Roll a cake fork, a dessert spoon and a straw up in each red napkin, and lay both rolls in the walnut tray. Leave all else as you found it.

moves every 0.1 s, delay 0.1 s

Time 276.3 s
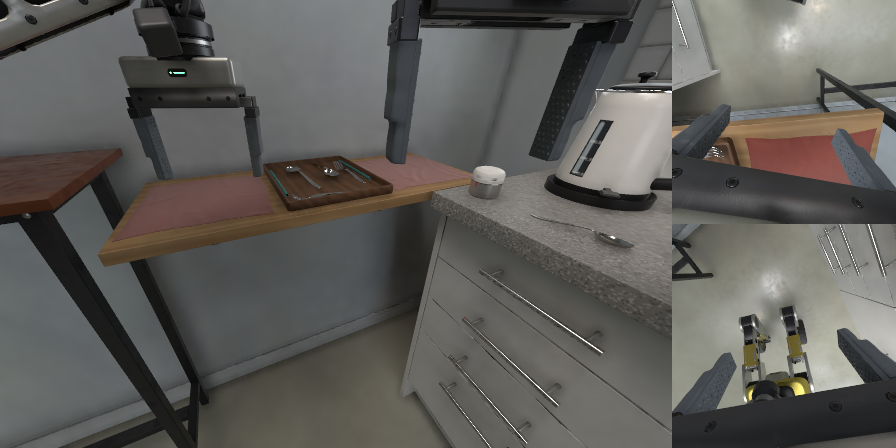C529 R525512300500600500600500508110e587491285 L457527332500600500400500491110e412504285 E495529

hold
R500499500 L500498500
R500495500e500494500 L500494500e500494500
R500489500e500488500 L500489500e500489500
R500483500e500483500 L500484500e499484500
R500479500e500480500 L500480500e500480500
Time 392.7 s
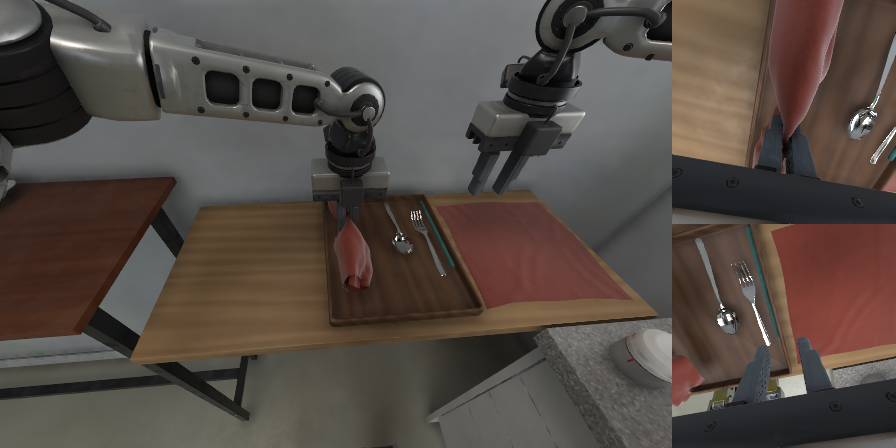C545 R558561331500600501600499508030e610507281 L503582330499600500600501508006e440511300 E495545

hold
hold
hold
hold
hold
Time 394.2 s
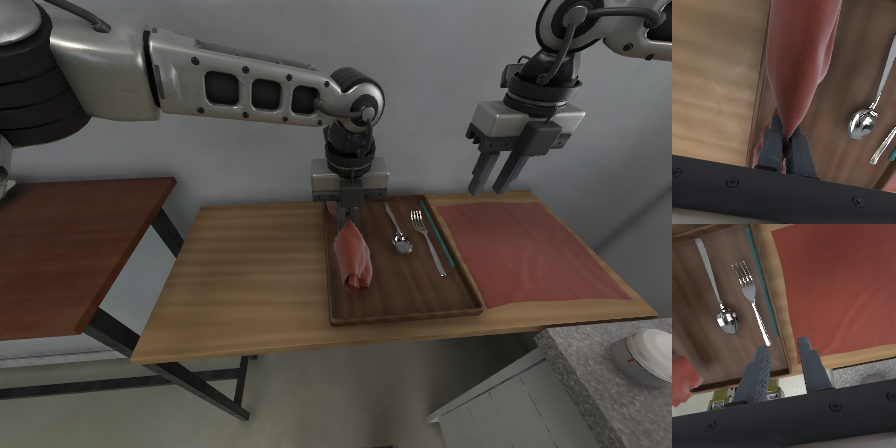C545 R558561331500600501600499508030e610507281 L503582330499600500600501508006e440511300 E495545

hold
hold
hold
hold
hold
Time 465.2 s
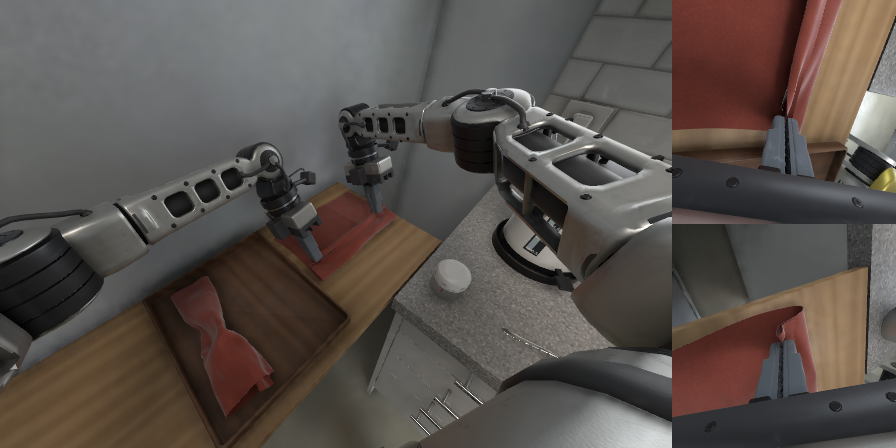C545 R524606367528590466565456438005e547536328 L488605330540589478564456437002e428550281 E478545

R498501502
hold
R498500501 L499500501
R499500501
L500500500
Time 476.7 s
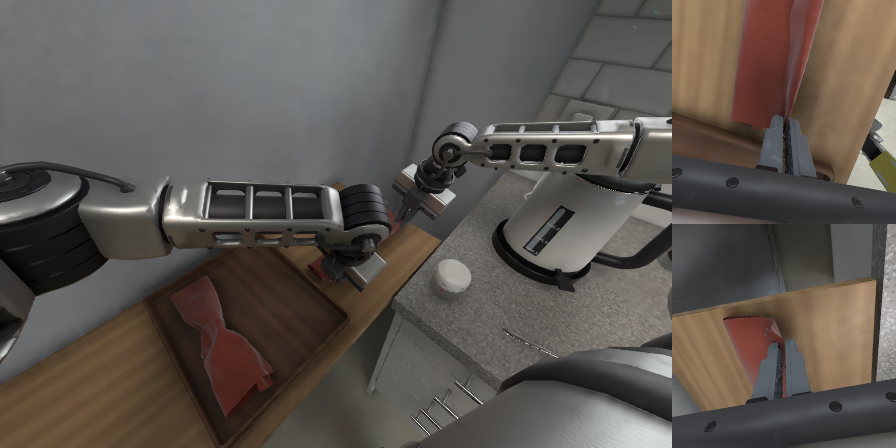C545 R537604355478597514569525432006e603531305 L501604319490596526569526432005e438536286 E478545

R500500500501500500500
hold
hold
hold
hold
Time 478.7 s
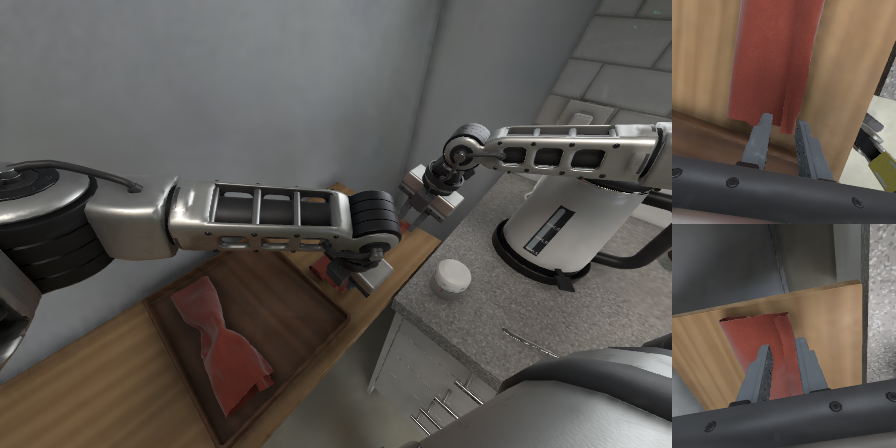C545 R539603354476596515568528432026e606531302 L503603317489595528569528433026e440536286 E478545

R500501500499500499500 L500500500499500499500
R499502500498500497500 L500501501498500498500
R498503501496500496500 L500503502496500496500
R497504502495499495500e488496514 L500504502495500495500
R497505501494499494500e487496515 L500505502494500494500
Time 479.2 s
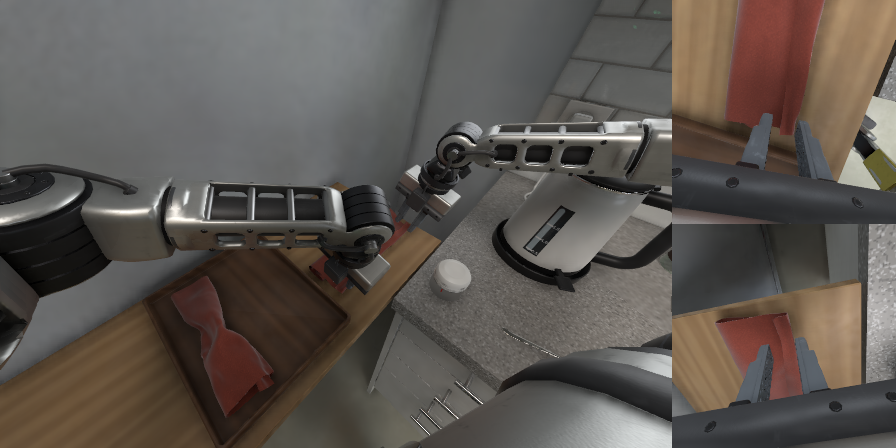C545 R538604354482598510570520431026e603531306 L503604318494597523570520431026e437538286 E478545

R498506500494500493500e486498515 L500506502493500493500
R499508500493500493500e485500514 L500508502493500493500
R499507501494500493500e485500514 L501507502493500493500
R501506499495500494500e489501510 L502506499495500494500
R503504496496500496500e495500505 L504504496497500496500
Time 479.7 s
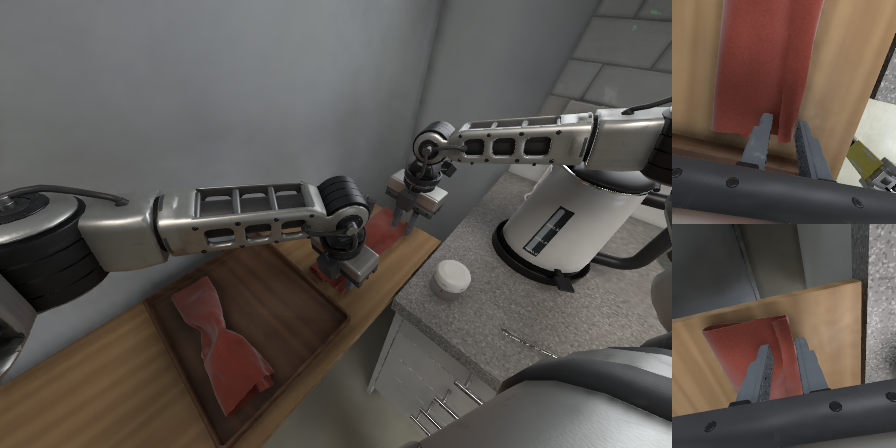C545 R538608354494600499572504430026e595531312 L503608319506599511571503430026e434542284 E478545

R506502494497500498500 L507502494498500498500
R507501493499500499500 L508501493
R508501493 L508501492499500500500
R507500494 L507501492
R507500494 L507501493
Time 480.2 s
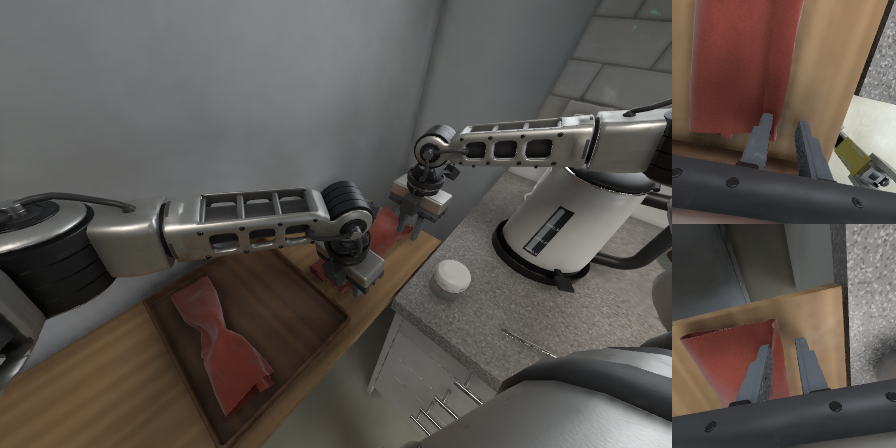C545 R541608351496600496572500430026e598531311 L507609315508599508571500430026e435544285 E478545

R507500493 L506501493
R506500494 L506500493
R505500495 L506498494
R504500496 L505499496
R503500497 L503500497
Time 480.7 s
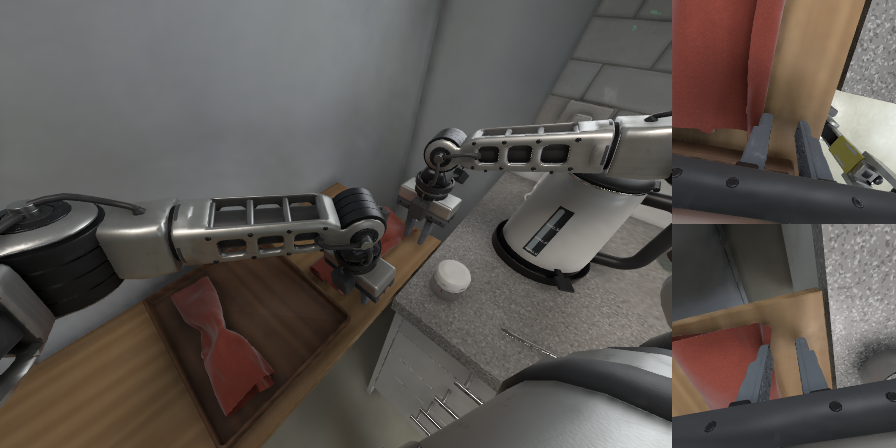C545 R544609348496600497572500430026e601531308 L510608312508599509571500430026e437544285 E478545

R502500498
L500500500
hold
hold
hold
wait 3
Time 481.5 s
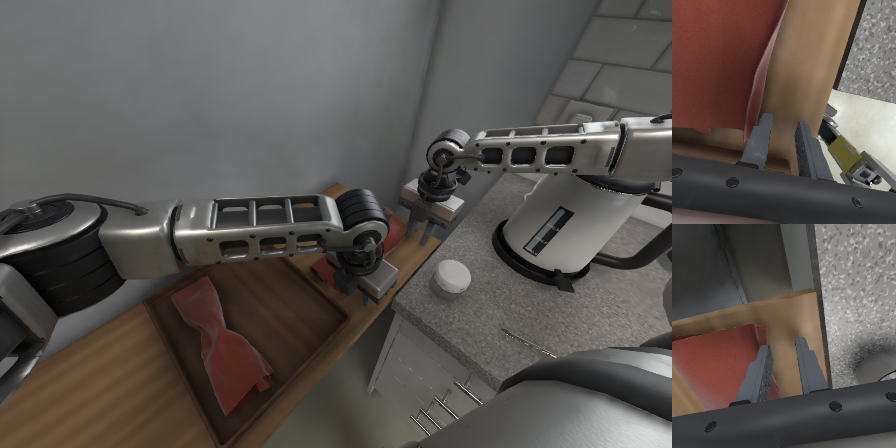C545 R545609347496600496572500430026e601531307 L510609311508599508571500430026e438544285 E478545

hold
hold
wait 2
R500496501500500500504 L499493499500500500503
R499491501 L498486498500500500511
R498485501 L495481496499500500500
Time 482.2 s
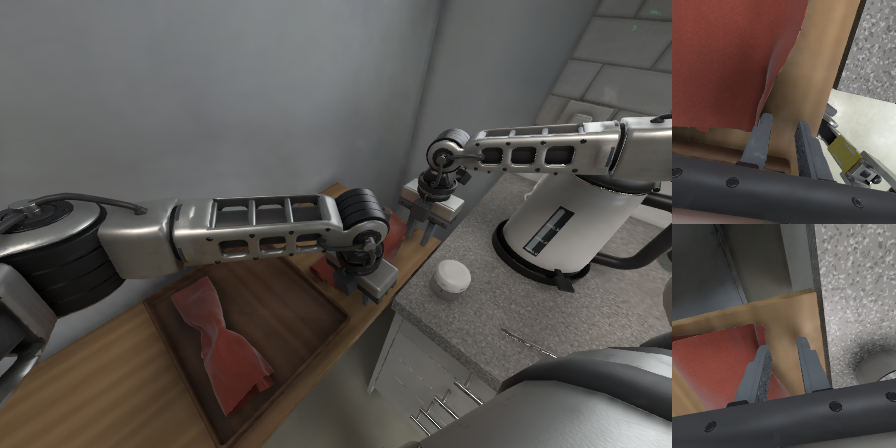C545 R545607347496600497572500430030e601531307 L510607311508599509571500430037e437542285 E478545

R497481500499500500508 L490480493498500501513
R493482501499500499500 L480482492498499502500
R489484502500500499510 L471485490498499502512
R481487501501500499500 L463488488498500502500
R476490501501500499509 L460491487497501502511
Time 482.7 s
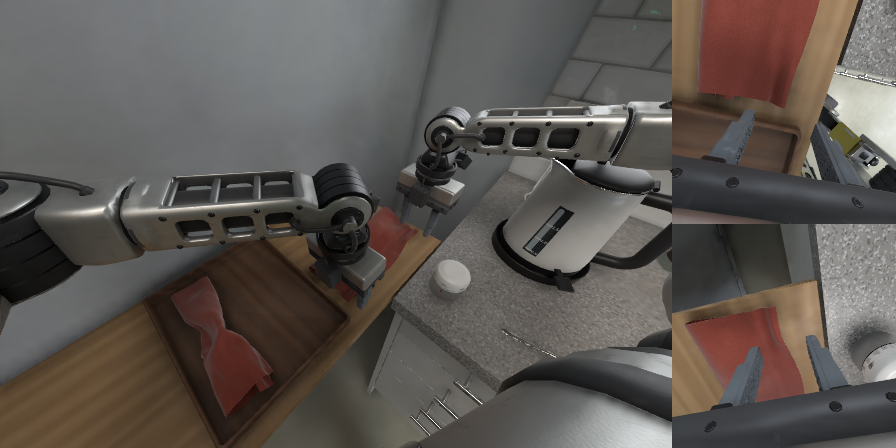C545 R541598348497600496572499430048e599528309 L500597307506600506572500431062e425537283 E478545

R473494500e481493515 L460495489497500502500
R474498499501500500508 L462497492498500502509
R475499498 L463498495499500502500
R476500497501500499507 L463499497499500502508
R477500497 L462500498498500502500
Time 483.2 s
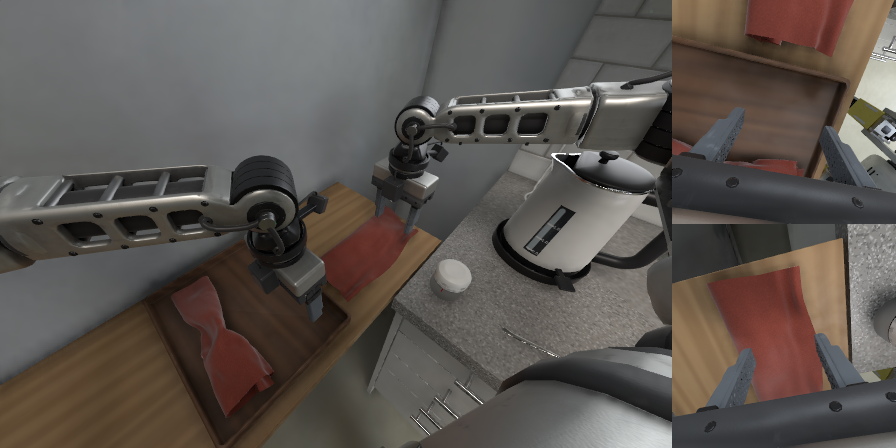C545 R527596347498600498572500430072e589526317 L478594302503600503572500430090e407535275 E478545

R477500496501500499506 L461501499498500501507
R478499495 L464500500499500501500
R480499495 L468499500499500501503
R485500496501500500500 L476499501
R489500497 L484499501
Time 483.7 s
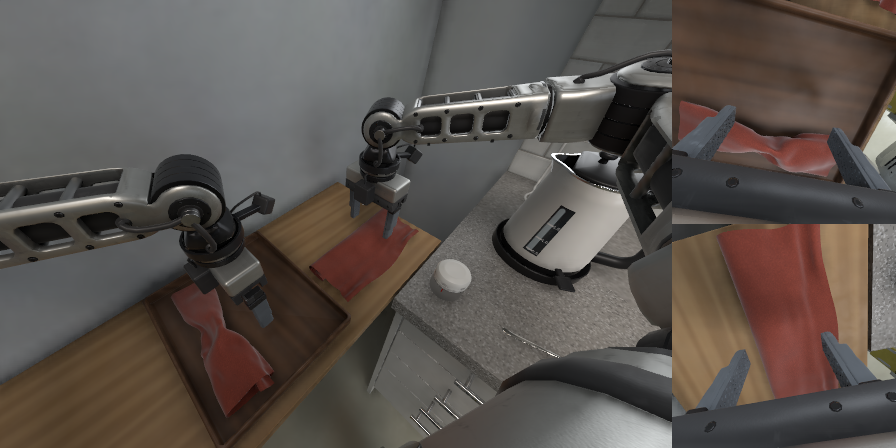C545 R515595345500600499572500430078e581525321 L459594302501600500572500430100e395534266 E478545

R494500498500500500500 L492499500
R498500499500500500505
hold
R500500501500500500497 L500500500
hold
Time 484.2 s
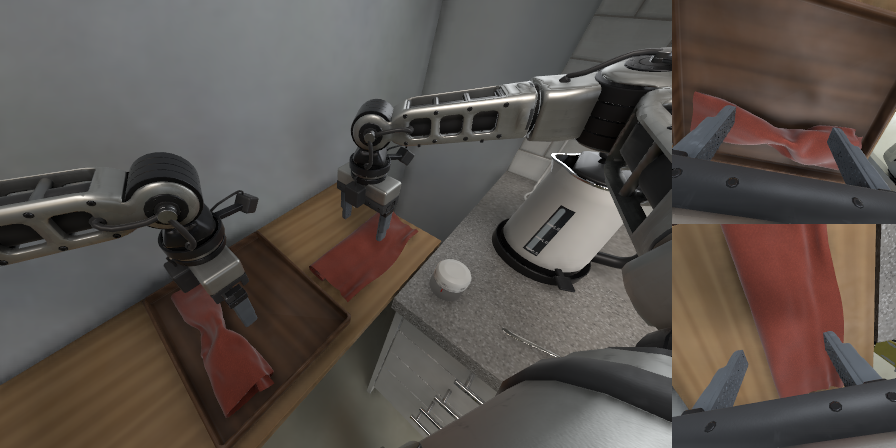C545 R513595344500600500572500430081e580525322 L456594302501600500572500430100e394534265 E478545

R500500500
hold
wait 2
L499500499500498500503
R500501501500500500503 L498500498500495500496
R499502501 L497499496500491500500
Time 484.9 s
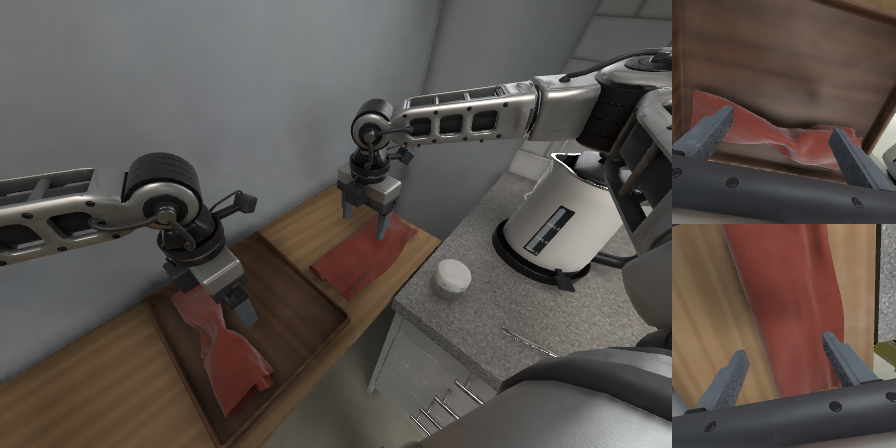C545 R513596345500600500572500430082e580525322 L456594301500600500574500433096e393534264 E478545

R498504501500500500494 L496498494500487500497
R498504501 L495498492500485500500
R499504501500500500496 L494498491500484500497
R499504500 L494497492499484501500
R498504500 L494497492499483501496
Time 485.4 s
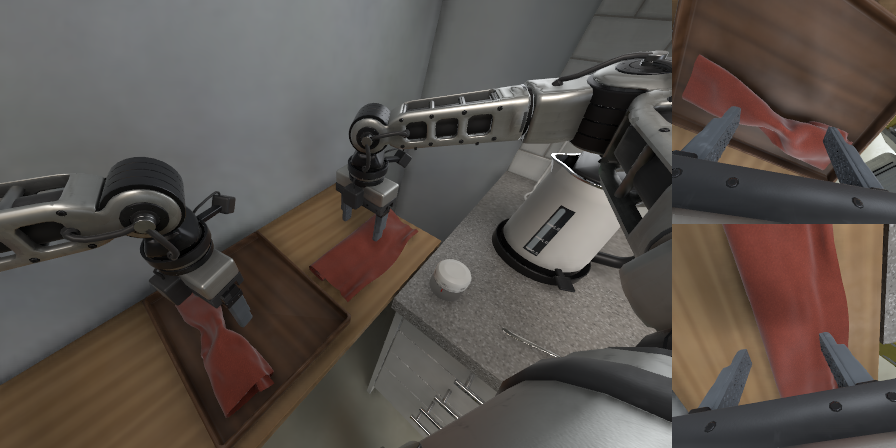C545 R512598345500600500572500430074e579526322 L453593297500600500590500456090e390533261 E478545

R498504501 L495497493500483500500
R498504501500500500497 L495497492500484500497
R498504500 L495497493500484500500
R498505500 L495497493500483500497
R499505500 L495497493499483500500
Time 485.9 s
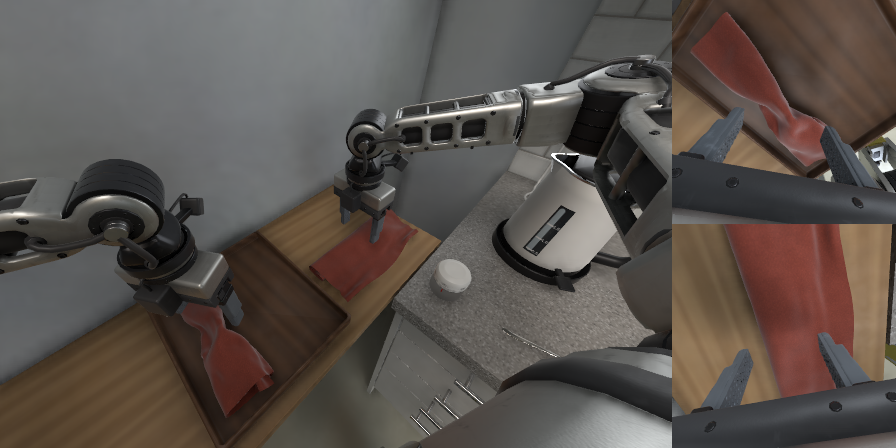C545 R511600345500600500572500430071e577527323 L450591293500600500599500487080e387533257 E478545

R499505500500500500497 L496498493499484500500
R499504500500500500507 L496498493500484500500
R499503500 L495498493500483500497e496496494
R499503500e497498501 L494498493500483500507
R499504500 L494498493500484500500
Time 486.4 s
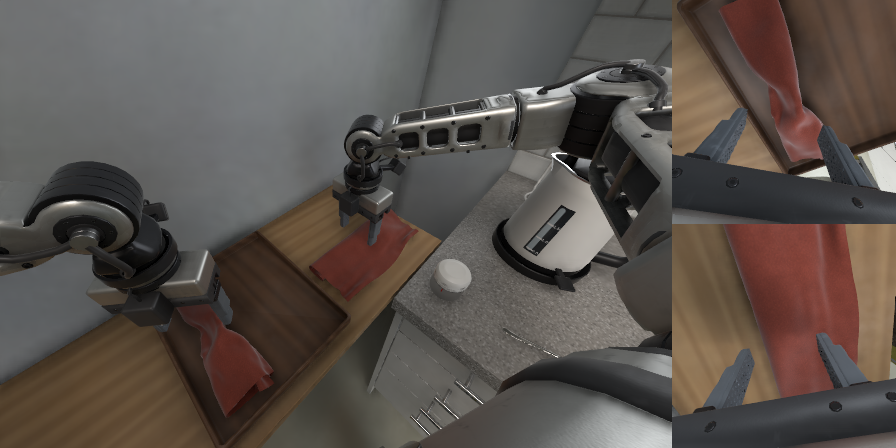C545 R510602345500600500572500430068e576528323 L447589289500600500598500519077e385532254 E478545

R499504501 L495498494500484500500
R499505500500500500503 L496499494500484500496
R500505500 L495499494500483500500
R500505500500500500495 L495499494500483500495
R500504500 L495499494499484500505
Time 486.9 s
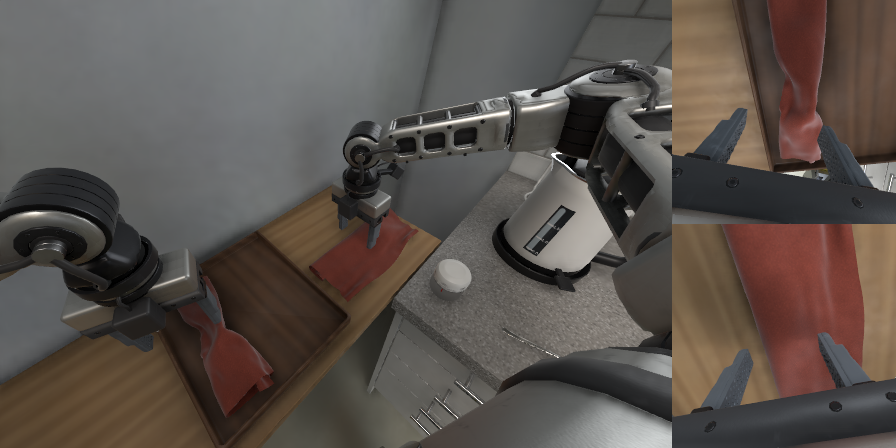C545 R510605345500600500572500430066e576528324 L445589286500600500587500548077e382532250 E478545

R500504500 L496498494499484500490
R499504500 L497499495500485500500
R499504501 L497499496500487500500
L498500496500490500503
R500502500 L499500497500493500500
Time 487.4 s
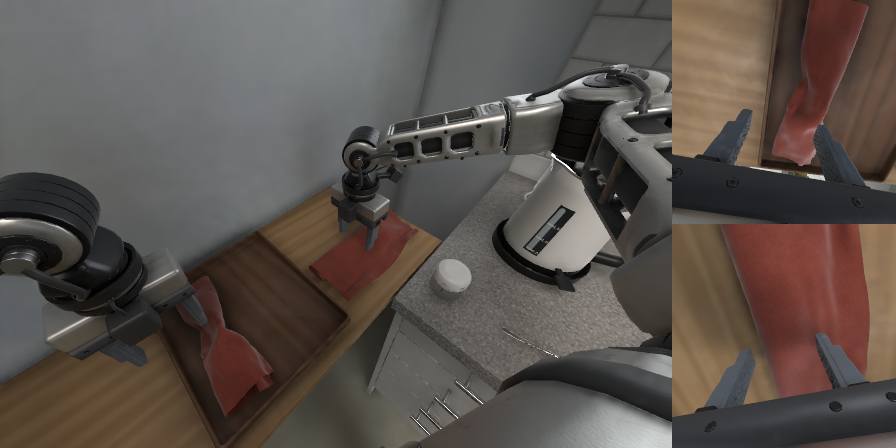C545 R510606346500600500572500430066e575529324 L443588283500600500572500569070e380532247 E478545

R500501500
L500500500500499500500
hold
L500500500
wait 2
R500502500
R499505500
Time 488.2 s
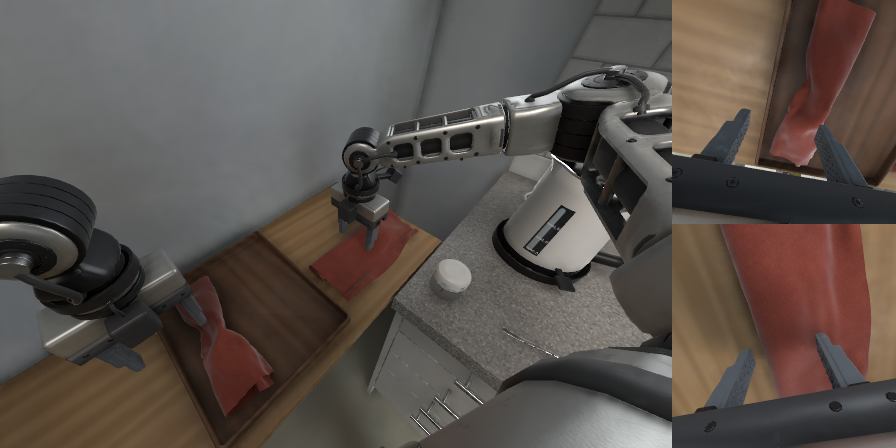C545 R510607346500600500572500430066e575530324 L443588283500600500570500572070e380532247 E478545

R499506500
R500505501500500500496
R500504500
hold
hold
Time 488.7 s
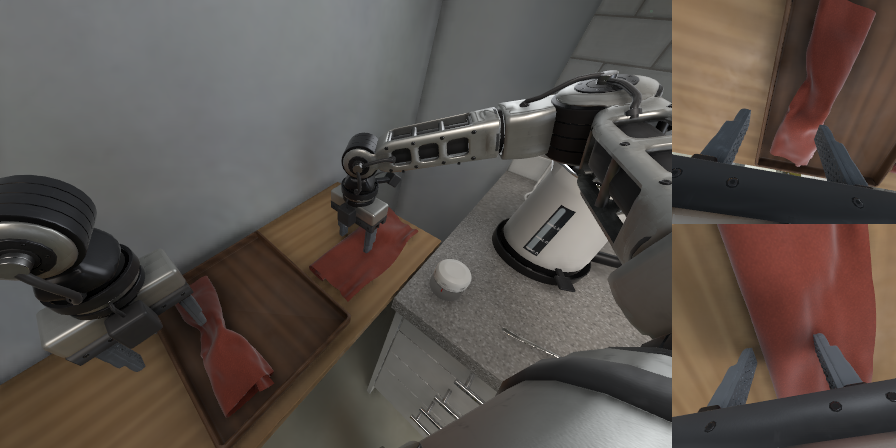C545 R509609346500600500572500430062e574531324 L443588283500600500570500572070e380532247 E478545

R500500500500500500496
hold
R500500500500500500496
hold
R500500500500500500496
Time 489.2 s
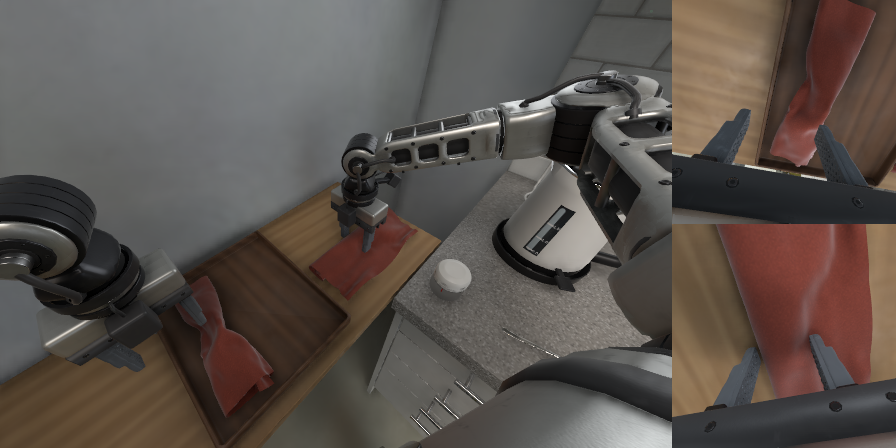C545 R509609346500600500572500430054e574531324 L443588283500600500570500572070e380532247 E478545

hold
R500500500500500500496
hold
hold
hold
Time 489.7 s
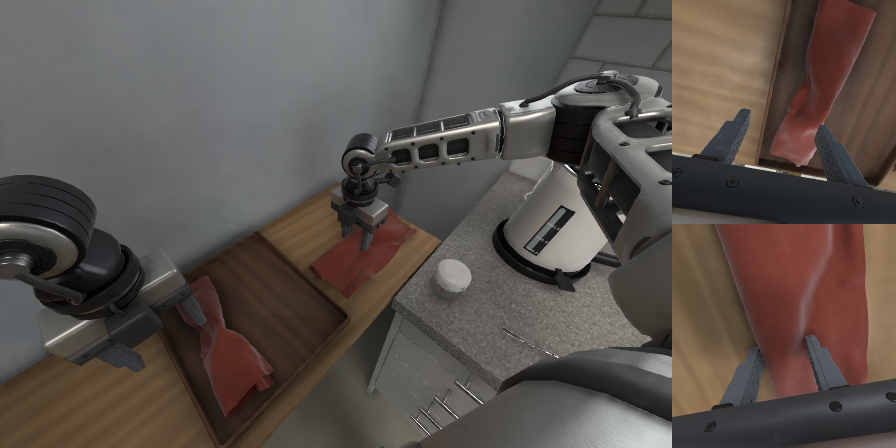C545 R509609346500600500572500430046e574531324 L443588283500600500570500572070e380532247 E478545

hold
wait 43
R500500500500500500496
hold
R500500500500500500496
hold
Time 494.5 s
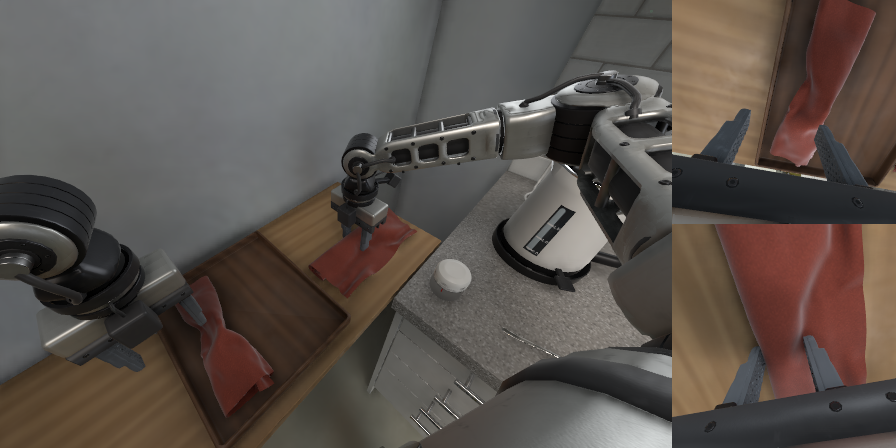C545 R509609346500600500572500430038e574531324 L443588283500600500570500572070e380532247 E478545

hold
hold
hold
hold
hold
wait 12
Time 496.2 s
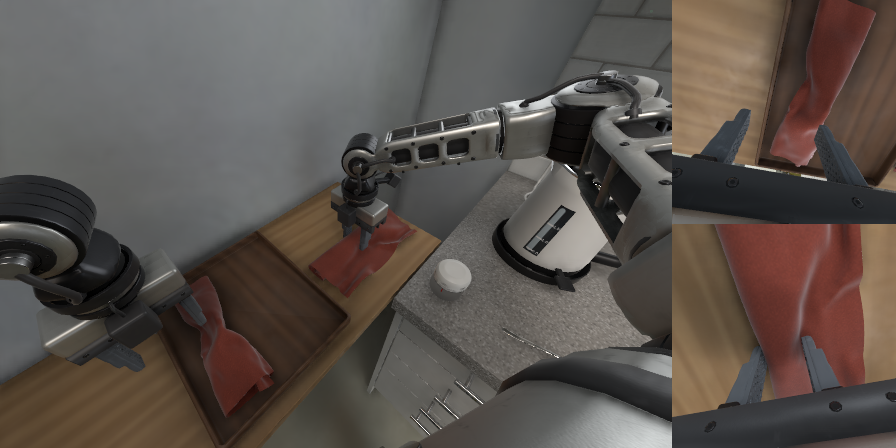C545 R509609346500600500572500430038e574531324 L443588283500600500570500572070e380532247 E478545

hold
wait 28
R500500500500500500496
hold
R500500500500500500496
hold
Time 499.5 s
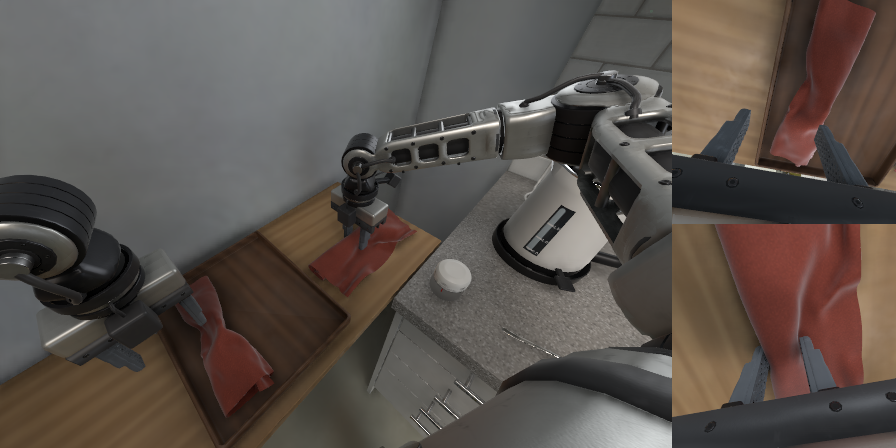C545 R510609346500600500572500430031e574531324 L443588283500600500570500572070e380532247 E478545

hold
hold
hold
hold
hold
hold
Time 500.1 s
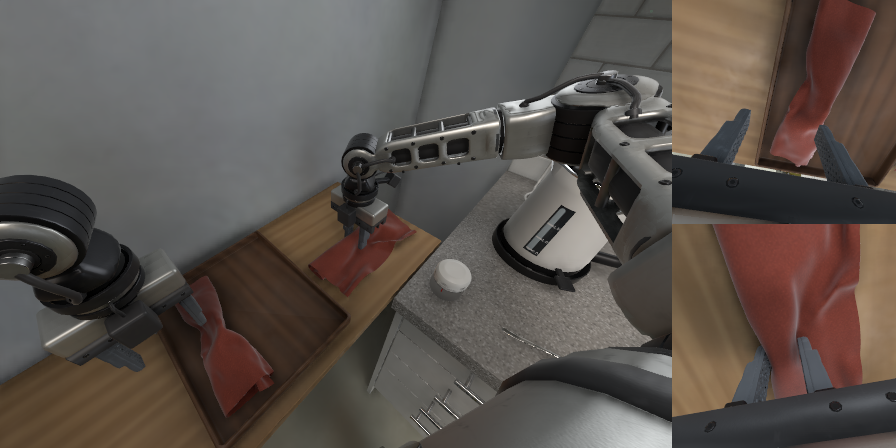C545 R510609346500600500572500430031e574531324 L443588283500600500570500572070e380532247 E478545

hold
hold
hold
hold
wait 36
R500500500500500500496
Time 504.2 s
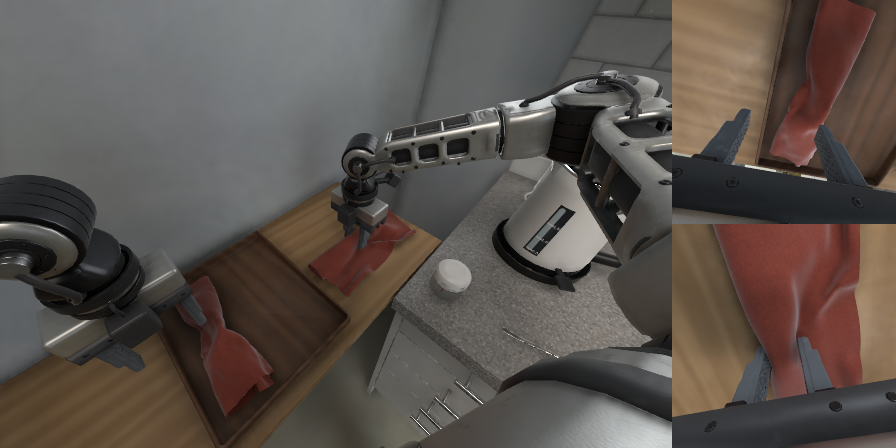C545 R510609346500600500572500430031e574531324 L443588283500600500570500572070e380532247 E478545

hold
R500500500500500500496
hold
R500500500500500500497
hold
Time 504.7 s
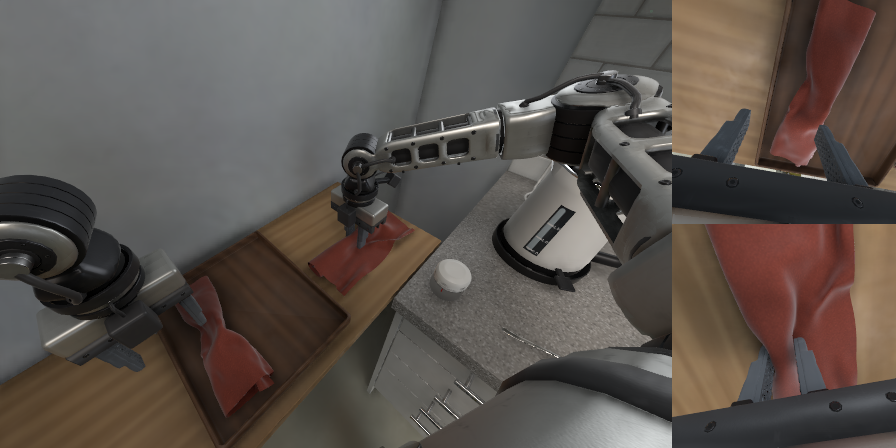C545 R510609346500600500572500430021e574531324 L443588283500600500570500572070e380532247 E478545

R499501501500500500496
hold
R500500500500500500497
hold
hold
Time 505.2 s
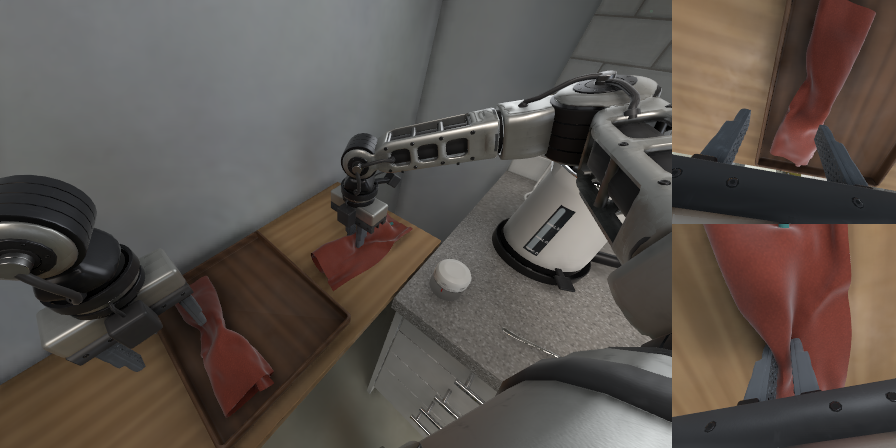C545 R509609346500600499571499430015e574531324 L443588283500600500570500572070e380532247 E478545

R500500500500500500496
R500500500
hold
hold
R499501501501500500496
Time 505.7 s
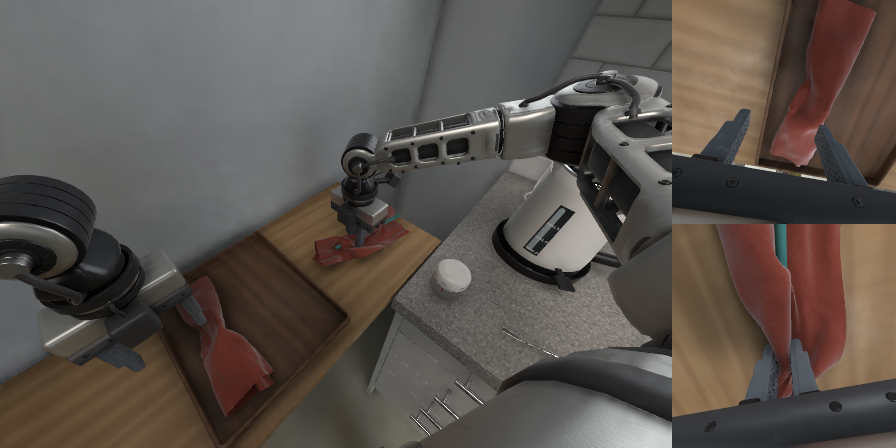C545 R509609346500600499571499430014e574531324 L443588283500600500570500572070e380532247 E478545

hold
R500501500500500500497
hold
hold
hold
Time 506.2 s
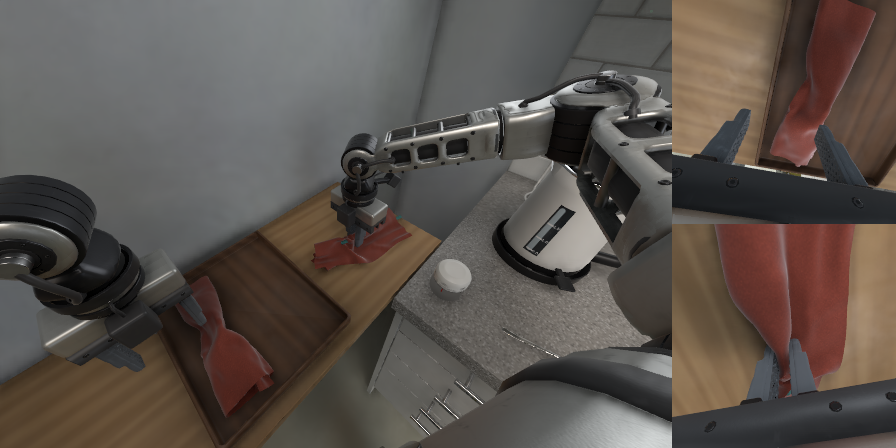C545 R509609346500600500571500430012e574531324 L443588283500600500570500572070e380532247 E478545

hold
hold
hold
hold
hold
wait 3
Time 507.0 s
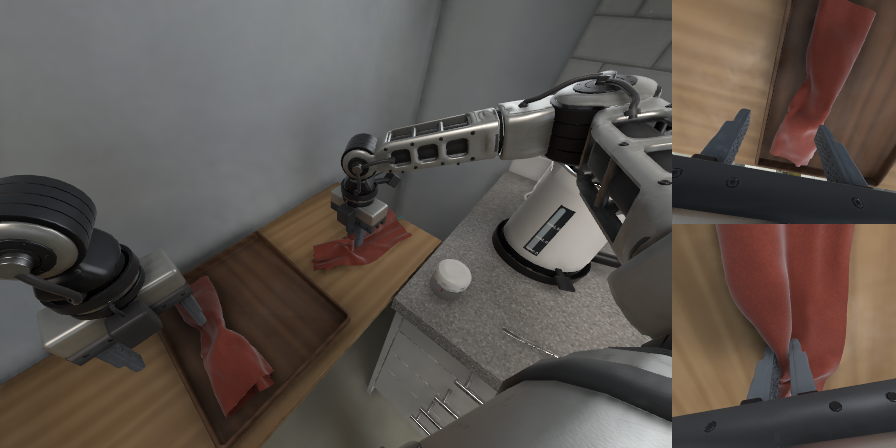C545 R509609346500600500571500430012e574531324 L443588283500600500570500572070e380532247 E478545

hold
hold
hold
hold
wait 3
R500500500500500500497
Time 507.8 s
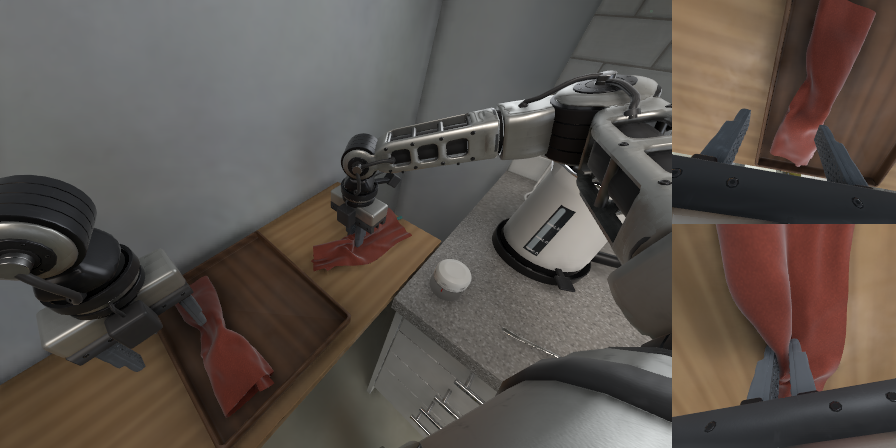C545 R509609346500600500571500430012e574531324 L443588283500600500570500572070e380532247 E478545

hold
hold
hold
hold
R500500500500500500539
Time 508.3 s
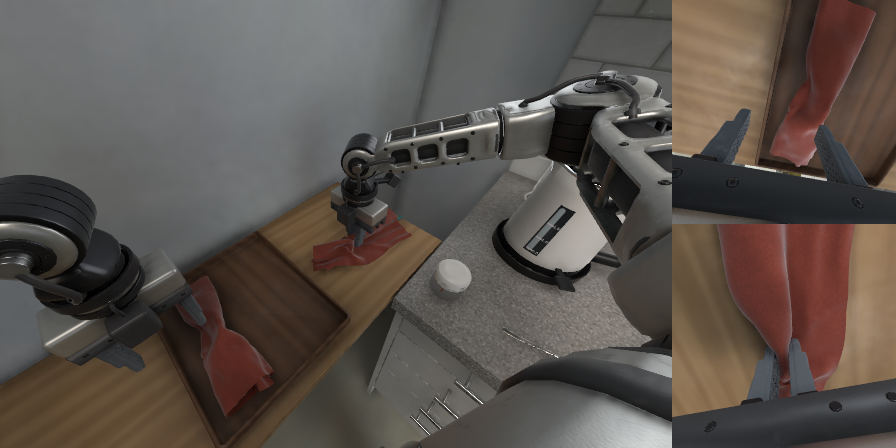C545 R509609346500600500571500430012e574531324 L443588283500600500570500572070e380532247 E478545

hold
hold
hold
hold
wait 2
R500497500 L503500502500502500503
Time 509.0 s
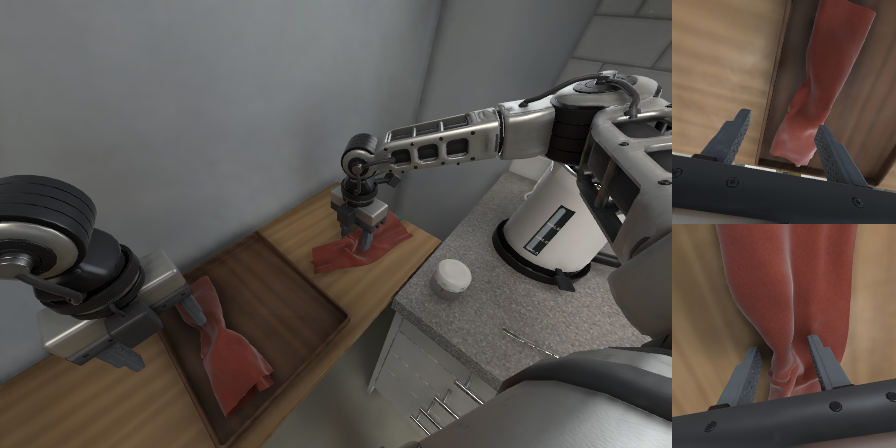C545 R509609346500600500571500430051e574531324 L443588283500600500570500572070e380532247 E478545

R499494499 L506499505500505500496
R499491499 L509498508500509500500
R500488499500500500504 L512498511500512500497
R500485499 L514499513500514500500
R499485500500500500497 L515499515500516500497
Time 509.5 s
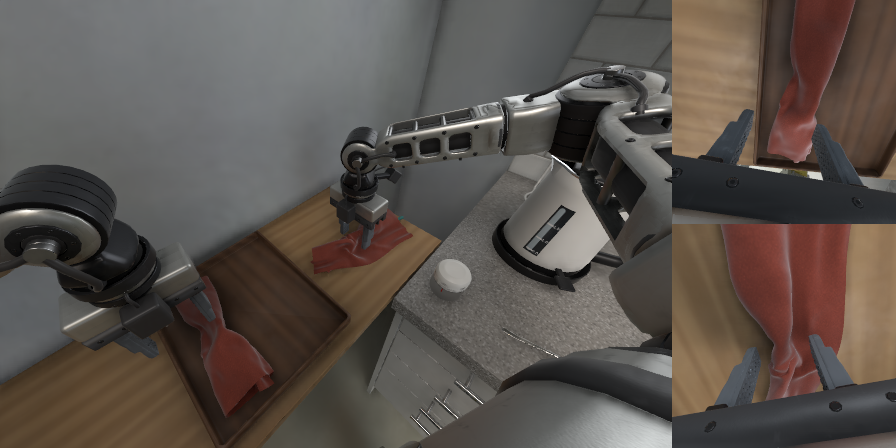C545 R509605345500600500571500430055e575528324 L447588287500600499580500560064e385532254 E478545

R499487500 L516498515500516500500
R499489500499499500497 L515498514501516500497
R501492500 L515498513501516500500e513495516
R503494502 L516499514500516500497
R506494503500500501500 L517499515500516500500
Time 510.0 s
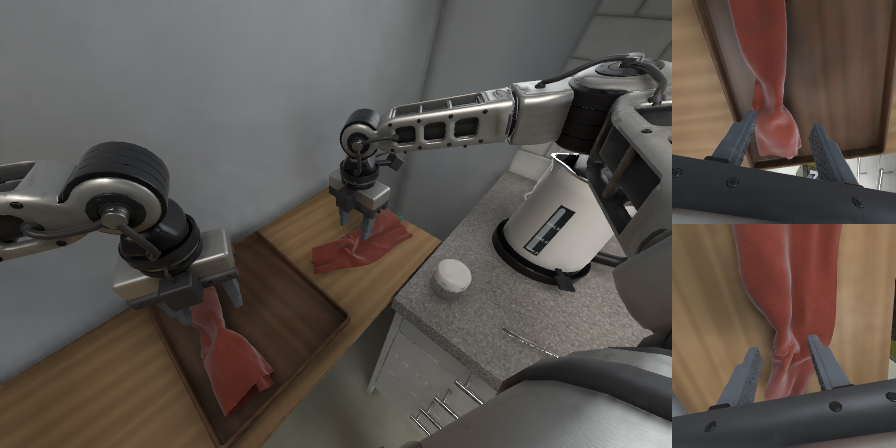C545 R509599345500600500572500431050e576526323 L456587295500600500594500533055e392531263 E478545

R509495504499500501496 L517500514501516500497
R512495505 L517500513502516499500
R514495505 L517501514502516499500
R515495505500500501500 L517502514502516499500
R516496505499500501497 L517502513502516499496
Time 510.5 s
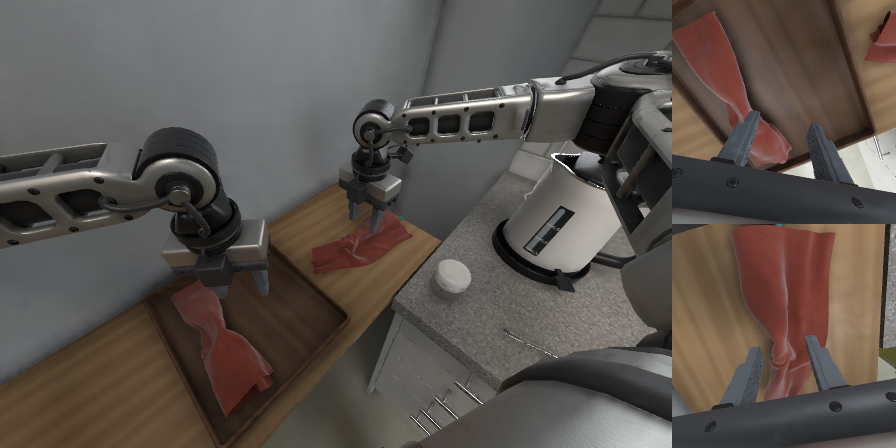C545 R515596348499600499572500430046e582526321 L465587303501600502600499503052e401531271 E478545

R517497505499500501507 L517502512502516499500
R516498506 L516502513502516499497
R515498505 L516502513502515500500
R514499505499501500496 L517503513502515500500
R513500504 L519504513502516499500
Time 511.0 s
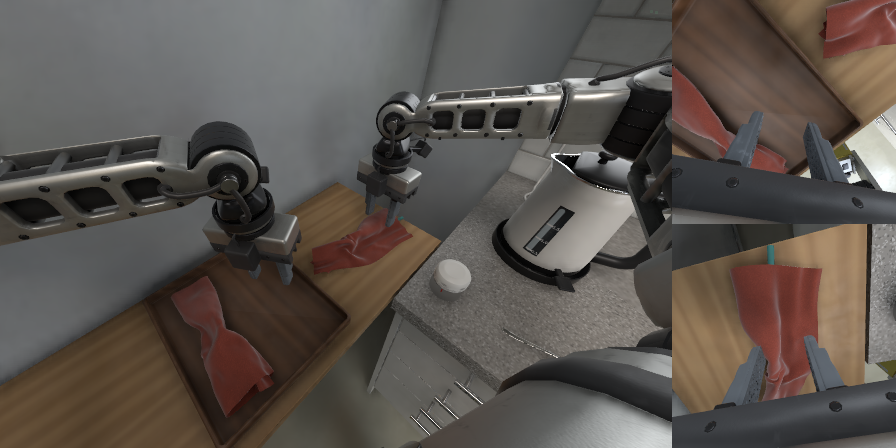C545 R524595351497600498572500431043e588526318 L474588310502600504596499473045e409532276 E478545

R514502504500500500493 L519504514502516499496
R514503503 L520504514502516499500
R514504502499500500500 L521504514502516499496
R514505502 L521507515502515499500
R514505503500500501497 L521509515502513499497
